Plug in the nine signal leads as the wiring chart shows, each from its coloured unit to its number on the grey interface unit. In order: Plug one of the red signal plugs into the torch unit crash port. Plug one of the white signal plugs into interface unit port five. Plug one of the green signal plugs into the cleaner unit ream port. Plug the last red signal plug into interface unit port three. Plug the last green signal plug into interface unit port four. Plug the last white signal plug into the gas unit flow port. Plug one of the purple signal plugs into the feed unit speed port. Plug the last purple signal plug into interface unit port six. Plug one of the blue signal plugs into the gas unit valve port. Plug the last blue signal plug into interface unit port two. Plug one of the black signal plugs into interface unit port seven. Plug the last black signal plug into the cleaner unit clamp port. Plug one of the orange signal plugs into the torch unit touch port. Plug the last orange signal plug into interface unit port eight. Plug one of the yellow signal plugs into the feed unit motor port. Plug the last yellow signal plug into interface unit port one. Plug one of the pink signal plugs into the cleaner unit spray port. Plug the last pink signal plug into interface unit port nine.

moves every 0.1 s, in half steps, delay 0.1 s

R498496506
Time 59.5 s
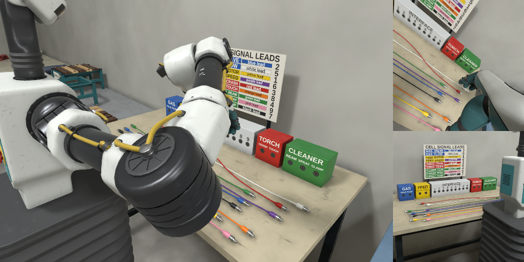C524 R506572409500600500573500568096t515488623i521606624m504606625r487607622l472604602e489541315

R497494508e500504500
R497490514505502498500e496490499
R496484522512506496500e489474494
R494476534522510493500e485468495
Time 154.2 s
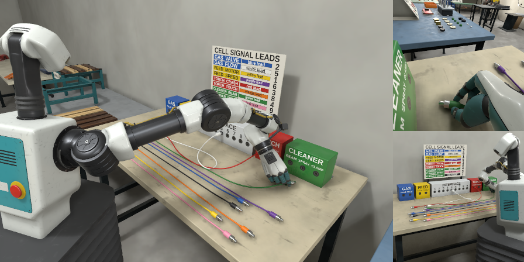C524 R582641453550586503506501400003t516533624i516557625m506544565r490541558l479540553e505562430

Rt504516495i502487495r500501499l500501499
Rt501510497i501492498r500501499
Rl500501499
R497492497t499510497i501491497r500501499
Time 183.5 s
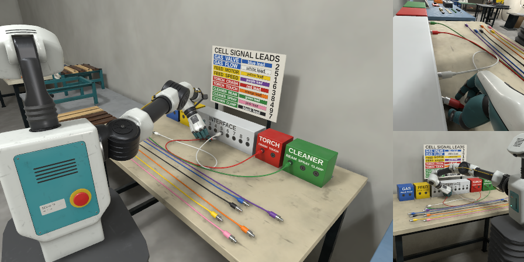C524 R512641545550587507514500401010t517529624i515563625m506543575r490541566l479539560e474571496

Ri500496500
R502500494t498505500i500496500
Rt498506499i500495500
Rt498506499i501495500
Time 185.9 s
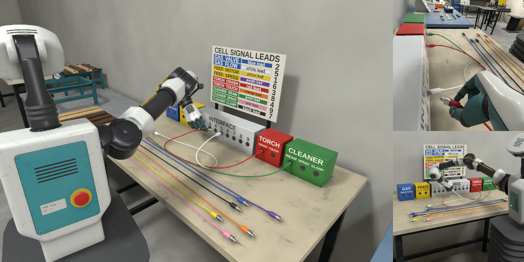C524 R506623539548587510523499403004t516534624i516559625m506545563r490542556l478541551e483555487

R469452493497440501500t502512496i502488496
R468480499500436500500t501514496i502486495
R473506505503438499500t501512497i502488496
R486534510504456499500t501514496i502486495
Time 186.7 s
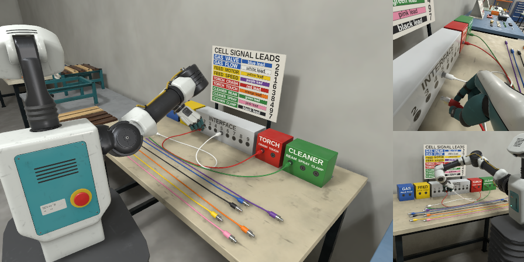C524 R502629545537587534568500427004t517534624i516559625m506545562r490543556l478542551e490554482

R511506504t501515495i502485494
Rt501513496i502488496
Rt501510497i502491497
hold
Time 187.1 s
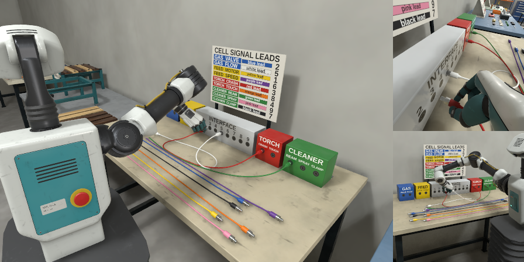C524 R504631546536587534568500427004t517533624i516558625m506545562r490543556l478542551e490555482

R501498498501496498500i501491497
R505498504503488499500
R509498505502480501500
R508496503
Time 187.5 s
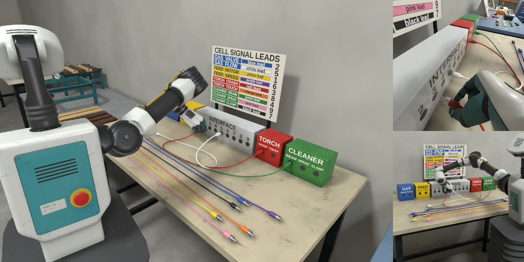C524 R504631547534586537573500432004t517533624i516558625m506545562r490543556l478542551e492556481

R503496499500494500500
hold
hold
hold
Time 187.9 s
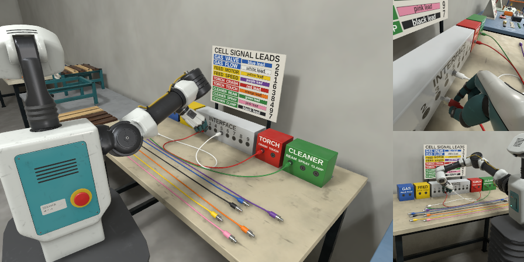C524 R505631548533586538575500434004t517533624i516558625m506545562r490543556l478542551e493556480

hold
R503496497
R505496498500502500500
R506494500
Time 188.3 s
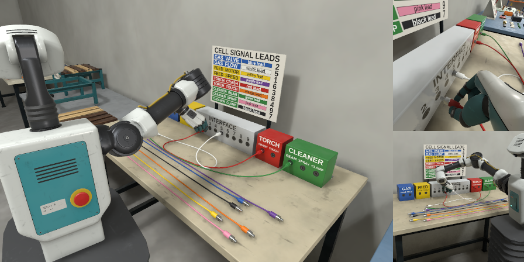C524 R505631548533586538575500434004t517533624i516558625m506545562r490543556l478542551e493556480

R504494499
R504496499
R504496499
R504496501
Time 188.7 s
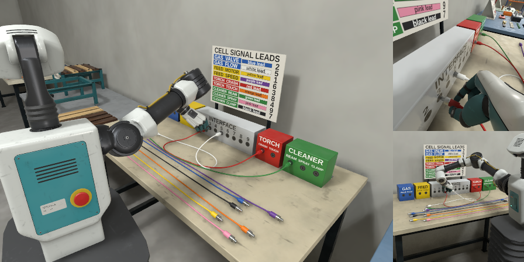C524 R507631548533586538575500433004t517533624i516558625m506545562r490543556l478542551e493556480

R502496501
R503496499
R503494499
R503494499
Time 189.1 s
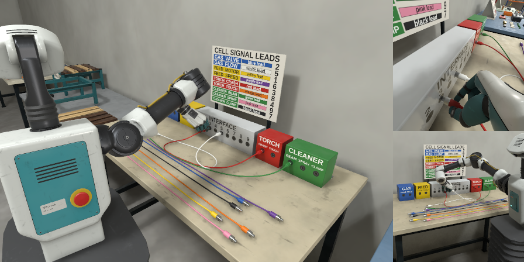C524 R507631549533586538575500433004t517533624i516558625m506545562r490543556l478542551e493556481

hold
hold
hold
R499494502500508500500t501515495i502485494m500500501r500500501
R495492509500512500500t502523492i504478491
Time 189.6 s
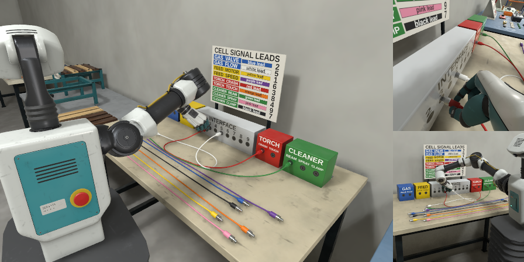C524 R507631549534587537573500432004t517533624i516558625m506545562r490543556l478542551e491556481

R497494508t503528489i505474488
R504498501502500501500t504531486i506470484r500500499
R510500497502494501500t504534483i507465480
R512500496t505538480i509462477
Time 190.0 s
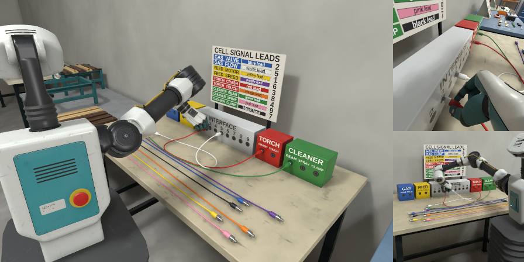C524 R507631550535586536572500430002t517535624i516558625m506545563r490543556l478542551e490555483

R508500501500502500500t505541476i509460473
R502498505500512500500
R498496510501518498500t507540477
R500496511501516498500i510458473m500500499
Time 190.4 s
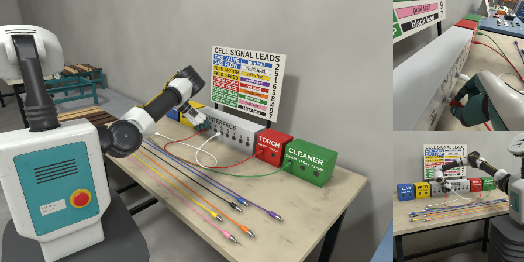C524 R508631551537587534567500426000t515537623i516560625m506545563r490543556l478542551e486555485

R506494506502506501500
R510494502502496501500
R511494500502492501500t508537479i510457472
hold
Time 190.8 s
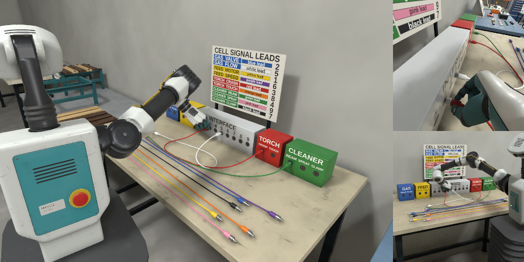C524 R508630551537587534567500426000t514538623i516560625m506545562r490543556l478542551e486555485

hold
hold
R508498501503496499500
R511496500503492499500
R509498503501496498500
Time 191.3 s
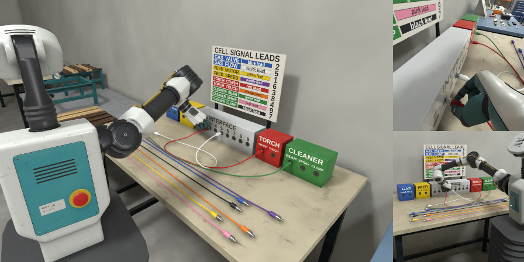C524 R508630551536587535568500427000t514537623i516560625m506545562r490543556l478542551e488555484

R505498508501506498500t510537479i510457473
R502498511503512499500
R502500511502510501500
R506500506502502501500
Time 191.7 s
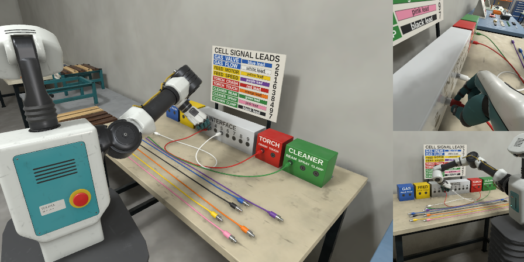C524 R509630552538586533565500424000t515538623i516560625m506545562r490543556l478542551e484555487

R510500502502492501500
R513502498503488499500
R511500498501488498500
R508500501501496498500
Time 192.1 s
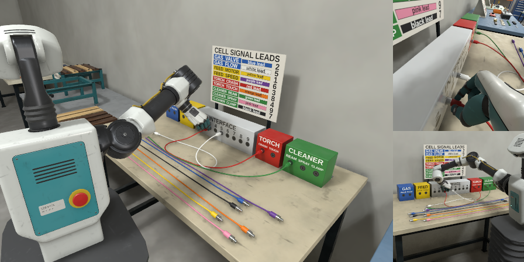C524 R509631552536586535568500427000t515538623i516560625m506545562r490543556l478542551e487556485

R507498505500504500500
R504498506502506501500
hold
hold
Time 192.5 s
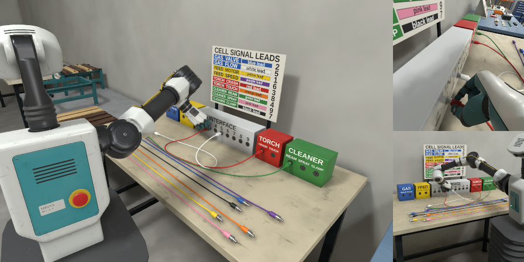C524 R509631552537587534567500426000t515538623i516560625m506545562r490543556l478542551e486556486

R503496499t508529486i507465482
R499496496t503510497i502487496
R499496496500500500500t500499500i500501500
R499492497t500497500i500504500
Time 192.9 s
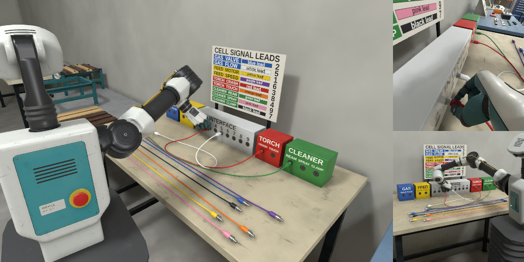C524 R509631551537587534567501426002t515536624i515561625m506545562r490543556l478542551e486555485

R494476494t500496500i500505500
R488456485t500491500i499507500m500498503r500500503l501498502
R474438471i499504500m500499507r500499504l500499503
R462430465500496500500t500495501i500501500r500498507l501498506
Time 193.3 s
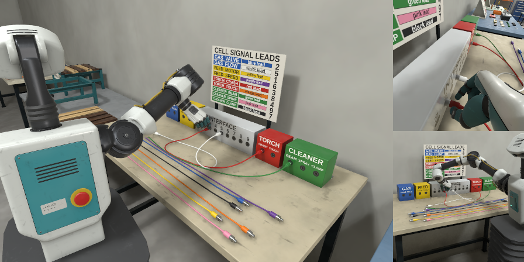C524 R507625550537587534567500426011t515530624i515567625m506543564r490543557l478541552e489552482

R451416482502478501500m500500505
R443408509503460503500r500500503l500499502
R436416536502444505500m500500502r500500502l500500502
R430436553502432505500m500500502r500500502
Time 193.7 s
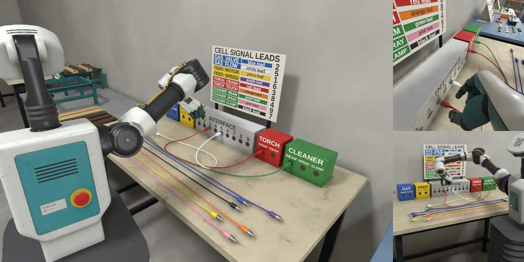C524 R496608550528587541580503440014t515527625i515567625m506543570r490541563l478539557e491544476

R424458557501426503500m500500502
R420476550501426503500m500500502r500500502l500500501
R413494541501424503500m500500502r500499501
R403508533502424501500m500500502l501500501
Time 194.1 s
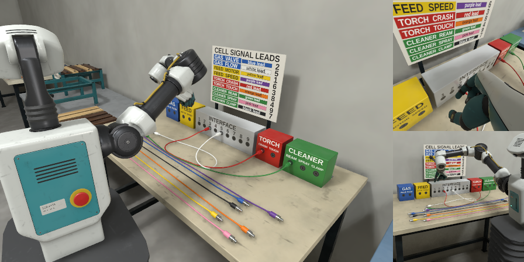C524 R480602562502587549599505487014t515527625i515567625m507543572r490541565l478539559e489539473

R399524521503424499500m500501502
R396540511503424497500
R394560500503426497500
R400572494503432497500
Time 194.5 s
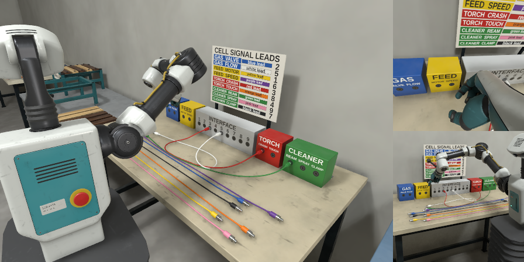C524 R458608566479587545592503539014t515527625i515567625m507543574r490540566l479539559e488539474

R417572489505446498500
R444556490504464499500
R469532491502480501500
hold
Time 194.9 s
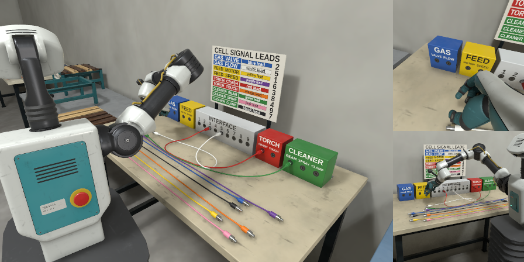C524 R443621565466587537574500567014t515527625i515567625m507544574r490540566l479539559e485541477

R499500496
hold
hold
B497503500
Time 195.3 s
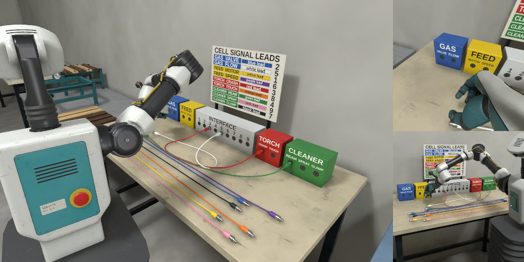C524 R443622564465586537573500569014t515527625i515567625m507544574r490540566l479539559e486541477

R499496497 B490512500
B480524499
B473532499
B472534499
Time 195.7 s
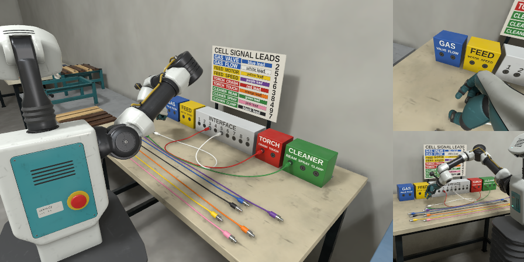C524 R440623557466587536573500569014t515527625i515567625m507544574r490540566l479539559e483541466

B476529499
B486517499
hold
hold
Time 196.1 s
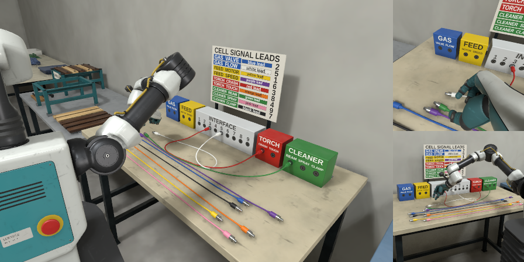C524 R436621542466586537573499568014t515527625i515567625m507544574r490540566l479539559e480541457

hold
hold
hold
hold
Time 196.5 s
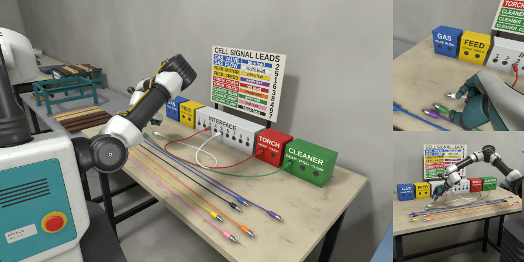C524 R437622545466586537573500568014t515527625i515567625m507544574r490540566l479539559e480541457

hold
hold
hold
hold
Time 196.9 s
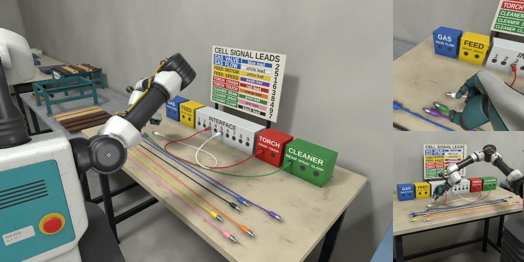C524 R437622544466586537573500568014t515527625i515567625m507544574r490540566l479539559e480541457

R495518515500508500500t501501500
R488544534500516500500t501507499i501494499m500500499
R482562544500518500500t500502500i499497500m499500500
R483564536500516500500t500508498i500493498m500500499r500500499l500500499
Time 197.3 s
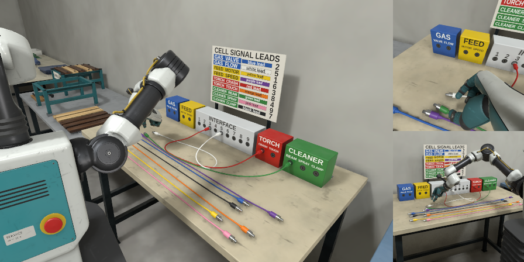C524 R436628549468587539578500563009t515530624i516564625m507544574r490540566l479539559e464539465

R493552519500510500500t499498500i499501500m500500501r500500501l500499500
R499538504t500498500r500500501
R501524496r500500501l500500501
R502518494
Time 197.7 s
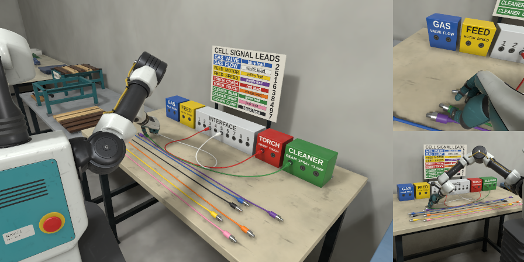C524 R434639553470587540581500558009t515530624i515564625m507544574r490540566l479539559e455542470

R501510496
hold
hold
hold
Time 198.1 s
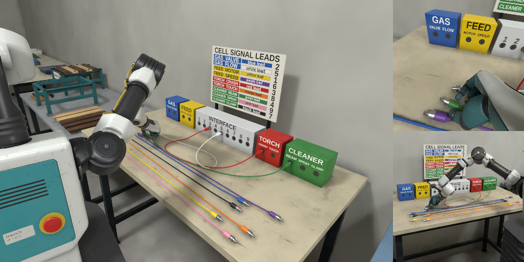C524 R435641553470587540581500559010t515529624i515564625m506544575r490540567l479539560e455543471

hold
Rt499503500i500498500
Rt499504500i500497500
Ri500496500
Rt500504500i501496500
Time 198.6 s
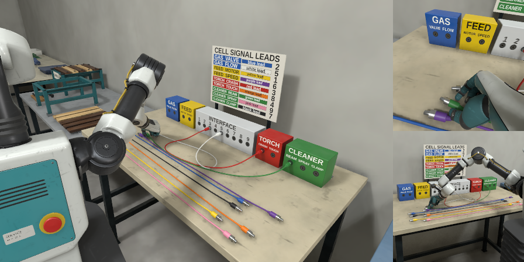C524 R435641553470587540581500559007t515532624i515562625m506544575r490540567l479539560e455543471

Rt500504500i501496500
Rt500501500i500499500
R499498497t500509497i501492497m500500498r500501498l500500499
Rt501516494i502484494m500500497r500500497l500500497
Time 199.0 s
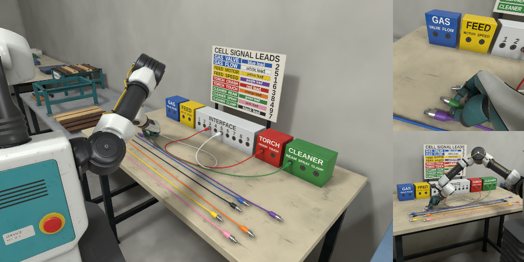C524 R435641553470587540581500559005t515533625i516561626m506544574r490540567l479539560e455543471

Rt501519493i503482493l501500497
Rt501512496i502488496m500500497r500500497
Rt500507498i501493498m500500497r500500497l501501497
Rm500500497r500500497
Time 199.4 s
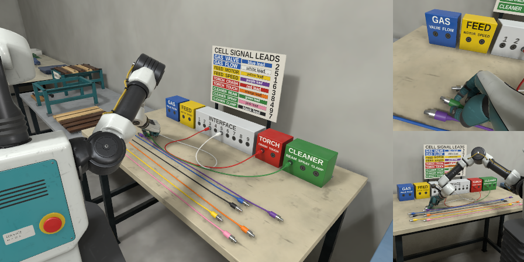C524 R435641553471587540581500559003t516535624i516559625m507544571r490540563l479539557e455543471

Rm500500497r500500497
Rm500500497r500500497l500500498
hold
R501496498m500500497r500501497l500500498
hold
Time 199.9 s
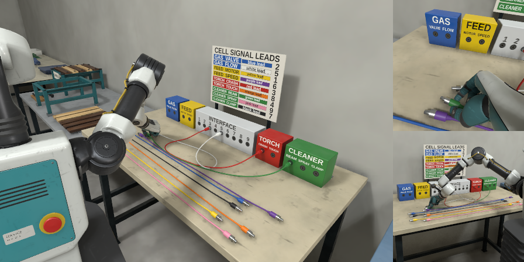C524 R435641553471587540581500559003t516534624i516560625m507544567r490540559l479540553e455543471

R501494498
Rm500501498r499501499l500501499
hold
hold
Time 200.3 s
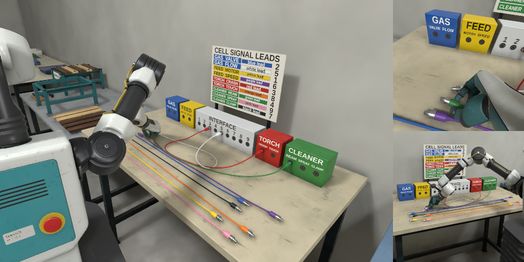C524 R435641553471587540581500559004t515534624i516560625m507545564r490541557l478541552e455543470

Ri501492497m500500499r500501499l500501499
hold
R499494496
hold
